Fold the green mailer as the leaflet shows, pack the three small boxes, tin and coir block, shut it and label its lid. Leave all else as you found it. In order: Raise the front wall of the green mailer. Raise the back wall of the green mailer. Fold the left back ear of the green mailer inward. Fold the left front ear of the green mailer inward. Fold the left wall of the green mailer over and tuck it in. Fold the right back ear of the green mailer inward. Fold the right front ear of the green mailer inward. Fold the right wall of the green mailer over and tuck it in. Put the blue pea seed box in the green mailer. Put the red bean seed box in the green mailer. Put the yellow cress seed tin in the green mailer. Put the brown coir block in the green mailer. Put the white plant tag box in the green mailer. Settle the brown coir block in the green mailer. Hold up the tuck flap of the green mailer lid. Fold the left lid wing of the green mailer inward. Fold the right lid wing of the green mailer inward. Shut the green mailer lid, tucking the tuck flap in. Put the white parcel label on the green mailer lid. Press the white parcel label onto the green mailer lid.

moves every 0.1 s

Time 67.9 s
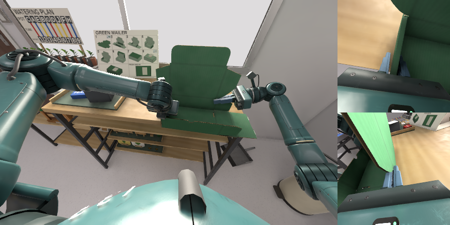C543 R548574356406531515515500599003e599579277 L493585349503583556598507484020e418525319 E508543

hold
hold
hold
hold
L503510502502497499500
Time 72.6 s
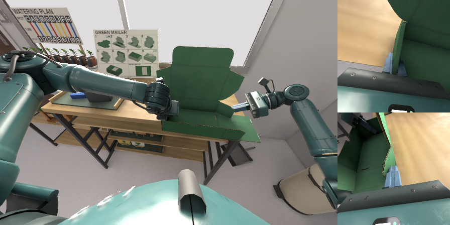C543 R562581346416550521525500597000e608578266 L495584346509582557599500484009e416525318 E508543

R479501480500515500500e513512462
R474500486499516500500
R470499495500516500500
R469499503500515500500
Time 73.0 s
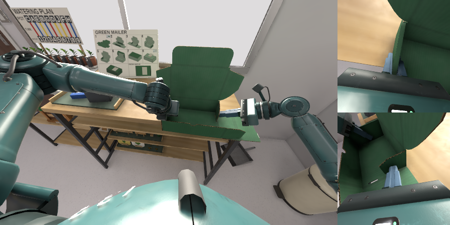C543 R550581342424551541548500588000e612583253 L495583346509582557599500485009e416525318 E508543

R474499509500510501500
R481500512500505501500
R487500513
R491500513
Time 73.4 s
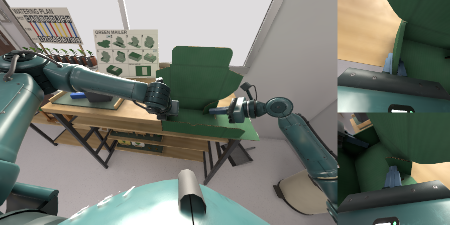C543 R543581347427550546554501584000e609585257 L495583346508582557599500486009e417525318 E508543

R494500512
R497500509
R498501504
R502501499500499500500
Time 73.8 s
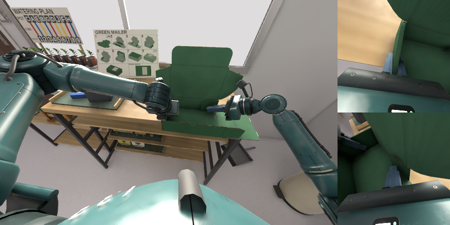C543 R541581349427550546553500585000e606585260 L495583346508582557599500486009e417525318 E508543

R514500485500493500500
R528500472500488500500
R538499470500486500500
R540498476500487500500
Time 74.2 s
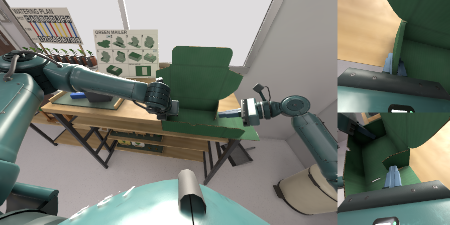C543 R554581339420550534539500592000e612582254 L495583346508582557599500486009e417525318 E508543

R526498486
R510500495500497500500
hold
hold
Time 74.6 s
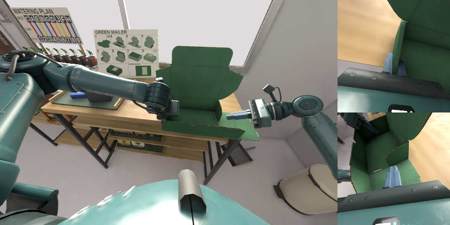C543 R559581337419550530535500594000e615580251 L495583346508582557599500486009e417525318 E508543

hold
R515499483500497500500
R530498466500495500500
R528498454500494500500
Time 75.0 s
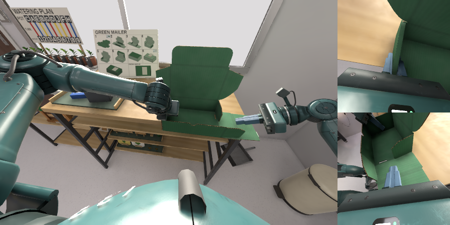C543 R566580327418550526531500595000e618578245 L495583346508582557599500486009e417525318 E508543

R516500449500493500500
R504503448500493500500e507494457
R492504452499493500500
R472505470499493500500
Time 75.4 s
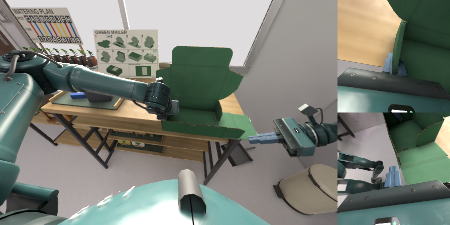C543 R566581307416550518521500598000e622575226 L495583346508582557599500486009e417525318 E508543

R460504492500493500500
R473501511500495500500
R495498523 L500501500
R504497530
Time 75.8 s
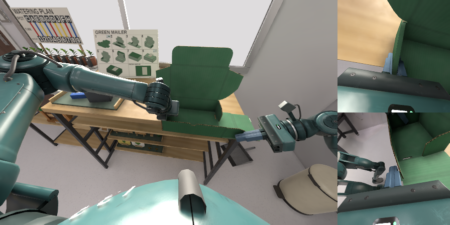C543 R558581312415550513515500599000e620578234 L495583346508582557599500486009e417525318 E508543

R501497532
R492498531
R484499528
R475499519
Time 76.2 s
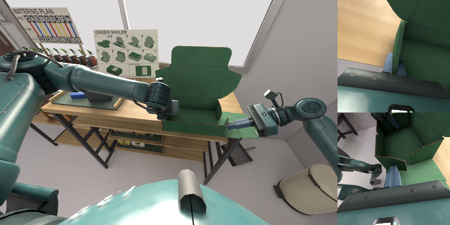C543 R553581325414550513515500599000e616580248 L495583346508582557599500487009e417525318 E508543

R470498510
R472499502
R476500497
R480501492
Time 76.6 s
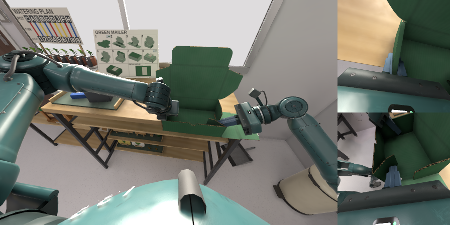C543 R541580325415550513515500599000e612582253 L495583346508582557599500486009e417525318 E508543

R484501490
R489502490
R493501492
R497501495
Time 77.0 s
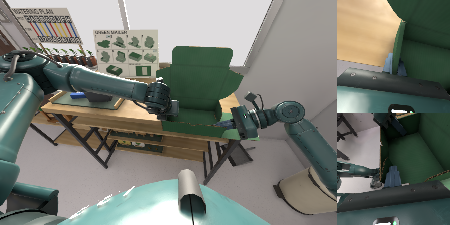C543 R537581321415550513516500599000e612583251 L495583346509582557599500485009e417525318 E508543

R502500500
R517499510
R534498518
R545498510
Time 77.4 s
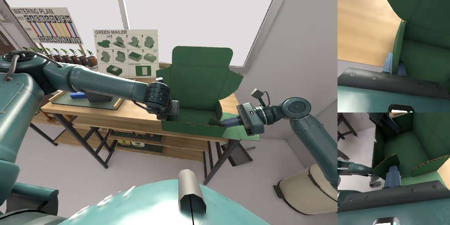C543 R547580326414550513515500599000e613582252 L495583346509582557599500485009e417525318 E508543

R550498497e512491485
R552499489
R553499487
R553499486
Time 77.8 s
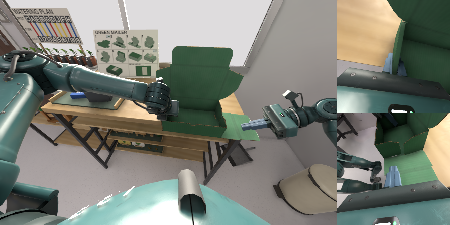C543 R570580321415550514516500599000e619577244 L495583346509582557599500485009e417525318 E508543

R552501485
R547510484
R539521485
R522530490
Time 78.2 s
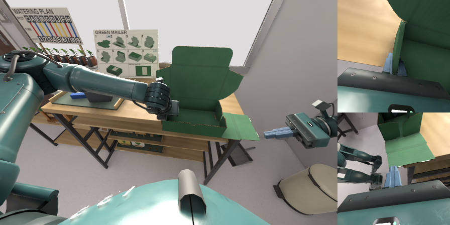C543 R589586315415550514516500599000e623573235 L495583346509582557599500485009e417525318 E508543

R506532495
R499521498
R499507500
R499501500500500500500
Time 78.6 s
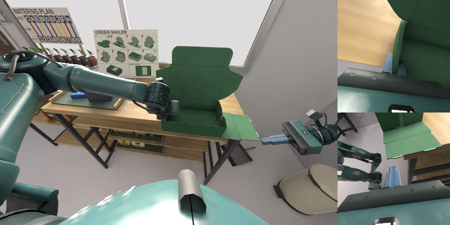C543 R589593314415550514516500599000e622575233 L495584346509582557599500485009e417525318 E508543

hold
R498500501
R486500503
R474498505500499500500
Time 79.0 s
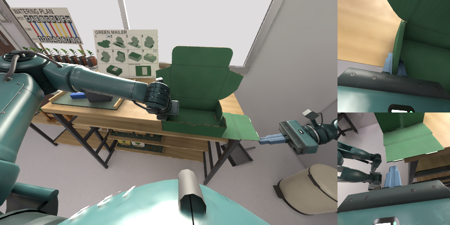C543 R584593315414550513515500599000e622575234 L495584346509582557599500485009e417525318 E508543

R473491505
R479482504
R484474505500500501500
R485469508500500502500
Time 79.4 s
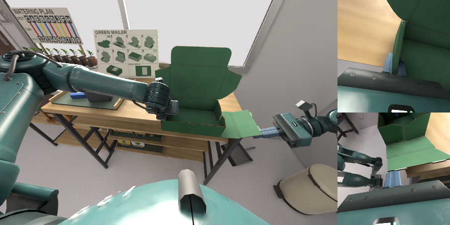C543 R577584317414549513515500599000e621576237 L494584346507582557599500487009e417525318 E508543

R483468512
R481468515
R476471517
R474475517
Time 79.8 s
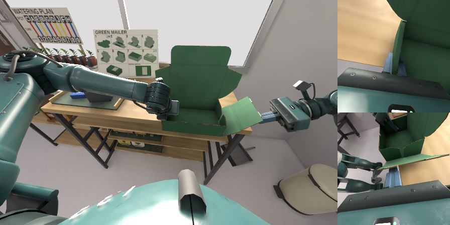C543 R568571323414549512514500599000e621574246 L495583346509582557599500486009e417525318 E508543

R473477516
R471481515
R469487513500501501500
R470492511500501502500
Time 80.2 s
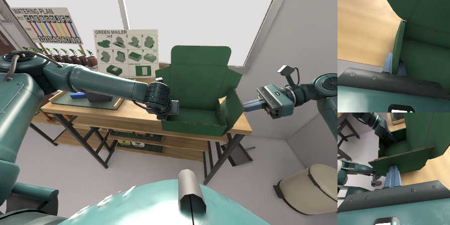C543 R556563329413548513515501599000e617573257 L495584346508582557599500486009e417525318 E508543

R471494509
R473495507501500500500
R475497505500500497500
R477501504499500494500
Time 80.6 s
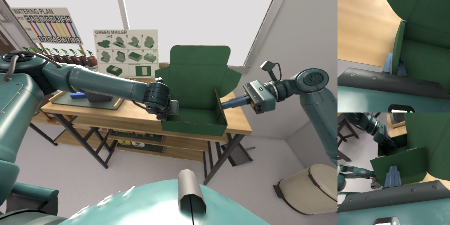C543 R544562332415551513515500599000e613574264 L495584346509582557599499486009e416525318 E508543

R479508504498500489500
R483517503498500485500
R489523502498500485500
R494524501498500486500
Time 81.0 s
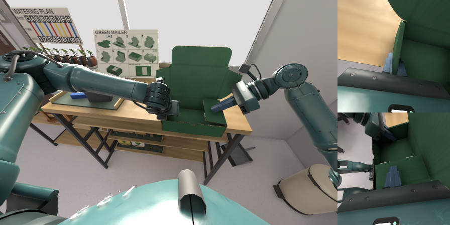C543 R538569333427567511515500599000e611571271 L495584346508582557599500486009e417525318 E508543

R497516500
R500506500499501497500
hold
hold
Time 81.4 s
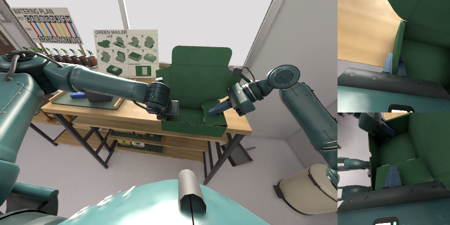C543 R537571333430571510515500599000e610570272 L495584346508582557599500486009e417525318 E508543

R503509502500500493500
R505517504500500486500
R506518505500500482500
R507515506500501481500
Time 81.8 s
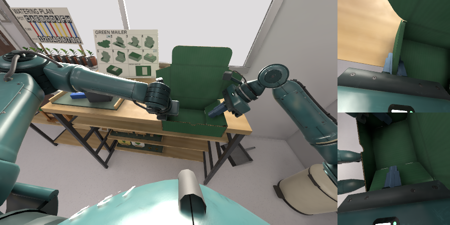C543 R539577334446584511515497599000e609568275 L495583346508582557599500486009e417525318 E508543

R507512507501501481500
R506510507501501481500
R506510506501502480500
R506510507502502480500
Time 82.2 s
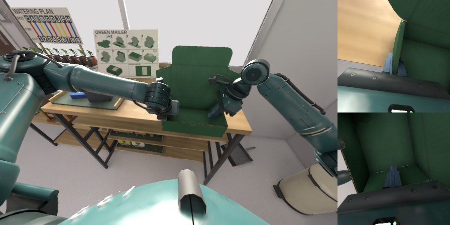C543 R541582337473595513515491598000e605563282 L495583346508582557599500486009e417525318 E508543

R507510507502502481500
R508510507501502481500e492487513
R510508506501502483500e496484510
R514506504500502486500e499486506
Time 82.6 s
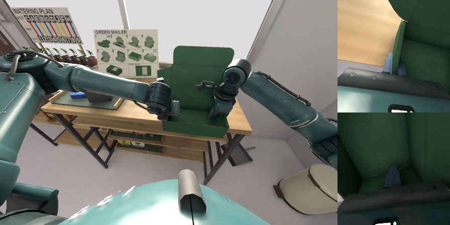C543 R544585340498599516514485598000e602557288 L496584345509582556599499484009e417525318 E508543

R515504501500502491500e503490501
R514503500500502494500e507490498
R513502499500502495500e506492498
R512501500501501496500e506493497
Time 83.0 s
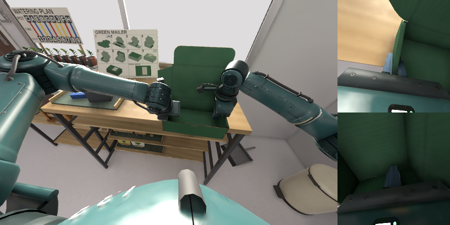C543 R548586340506598517515483597000e603553288 L496583345510582556599499484009e417525318 E508543

R508499501506501496500e508495495
R506496503512501496500
R504495503515501496500
R504496503515501495500
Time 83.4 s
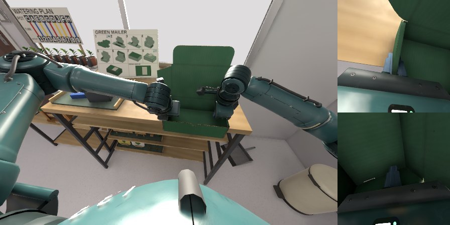C543 R548584341511594534514465593000e605552286 L496583345511582556599498484009e417525318 E508543

R503500502510501497500
R503505501
R503509500
R502511500
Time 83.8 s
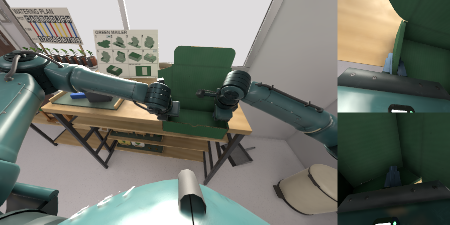C543 R548585342512591539514460590000e606553285 L496583345510582557599499484009e417525318 E508543

R502513500
R502514501
hold
hold
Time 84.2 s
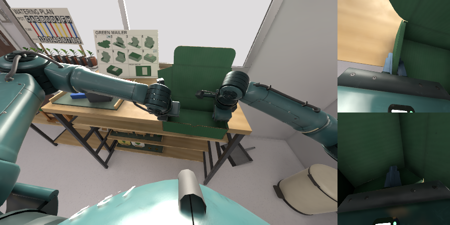C543 R548586342512592537514462591000e606554286 L496583346510581558599499484009e417525318 E508543

hold
R496489499 L496502502498498501500
R490467495e495484509
R491451490501499503500e499475507 L496501502
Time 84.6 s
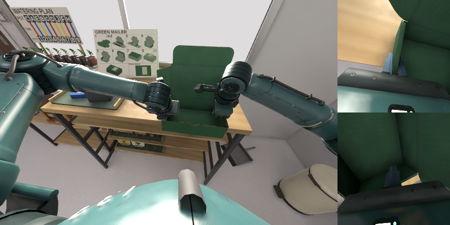C543 R546577339512592538514461591000e604550287 L495583346509582556599499485009e417525318 E508543

R500448486497498507514e511466497
R517456486494498512507e526465481
R532464488492497515510e532477470
R541471489491497516500e533491464 L500498500
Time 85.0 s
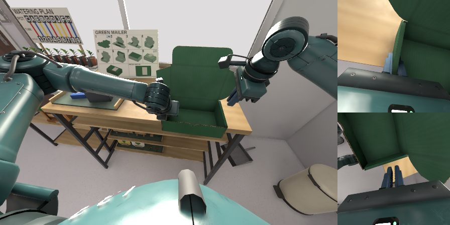C543 R555559334494596528517473595010e613538281 L495584346509582556599500485009e416525318 E508543

R545475489491497516509 L500495500
R546476489491497516500 L500490501
R546476490490497516508 L501487501
R546477490490497516500e514491477 L500491500
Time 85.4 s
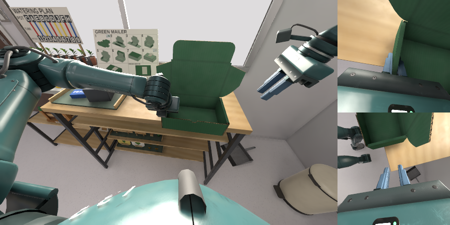C543 R575548330470594514517491598024e623536268 L495579346508582556599500485009e416523317 E508543

R543478490491497515500e510489481 Le499497500
R529485493494498510500e505492489 L500500500
R513495497497499504500e502495495
R503499500
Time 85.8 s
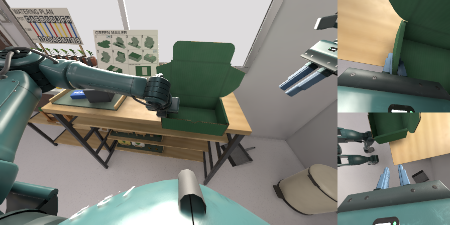C543 R586543327458591506515500599024e626534262 L495580346508582556599500485009e416523317 E508543

R501500500500500500500
hold
hold
hold
B503503500
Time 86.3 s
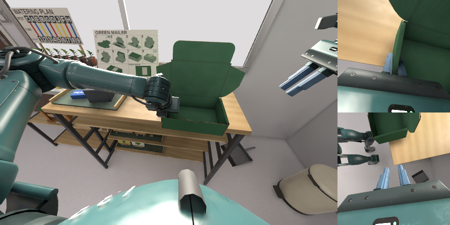C543 R586543327458590506515500599024e626533262 L495580346508582556599500485009e417523318 E508543

B508509500
R499500501 B515516500
B520522501
B525526501
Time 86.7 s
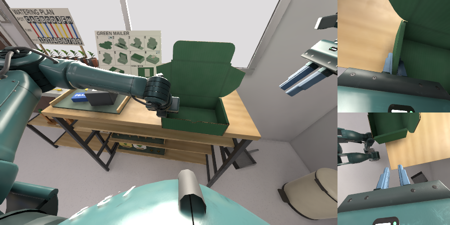C543 R586543327458590506515500599024e627533260 L495580346508582556599500485009e418523316 E508543

B529530500
B531533500
B532534501
B532534501
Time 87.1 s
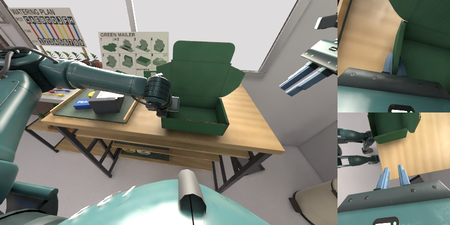C543 R586543327458591506515500599024e627533260 L495580346508582556599500485009e418523316 E508543

B531533501
B529531500
B526528500
B522523501
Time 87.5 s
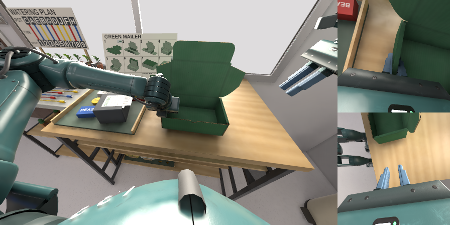C543 R586543327458591506515500599024e627533260 L495580346508582556599500485009e418523316 E508543

B517518501
B511512500
hold
hold
